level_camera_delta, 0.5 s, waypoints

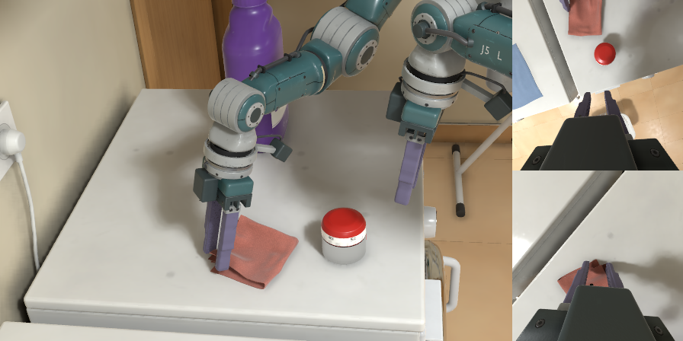R -116 723 842, -22 97 -10, -45 -1 89, 32. L 139 595 798, -15 99 6, 38 0 92, 26. Camera 749, -5 57 82, 100 8 0

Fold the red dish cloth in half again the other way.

R500483500500500500515 L500500500
